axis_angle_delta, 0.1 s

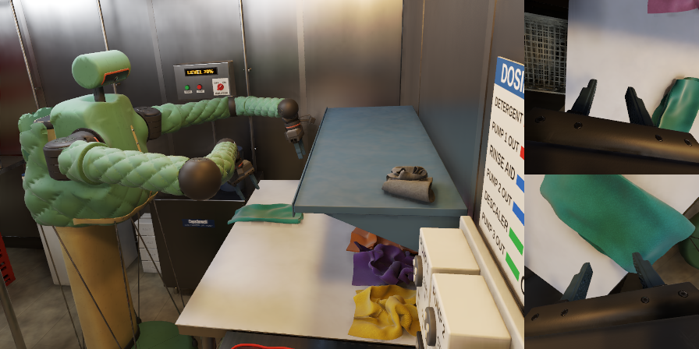R 554 173 990, 29 23 -93, -63 -69 -37, 65. L 724 418 1075, 24 0 -97, 0 -100 0, 46. Base. Camera 1104 -1336 1646, -29 89 -34, 96 28 -8

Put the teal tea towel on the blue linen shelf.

right position: -1.4 0.0 -0.1; rotation: 0.42 -0.34 -0.84 8.3; gripper: 6.0
left position: 0.0 0.0 0.0; gripper: 5.6
base: 0.0 0.0 0.0
